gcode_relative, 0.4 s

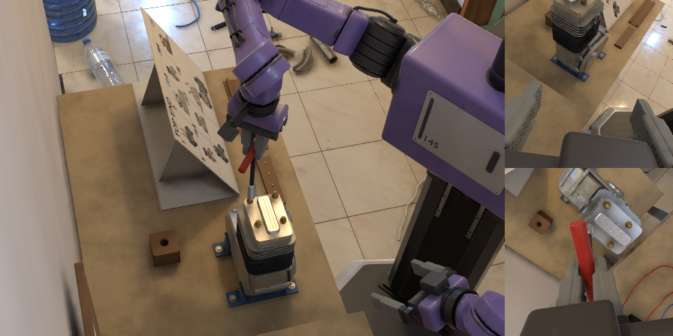R 400 -275 460, 0 -1 -100, -29 96 -1, 13. L 395 63 365, -10 -80 -59, -99 13 0, 94. Base. Camera 1100 268 1592, -47 -37 -80, -66 75 5

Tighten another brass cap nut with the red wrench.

T1 G91 G1 X1.1 Y0.5 Z-0.2 A0.2 B0.3 C43.1 S10.5
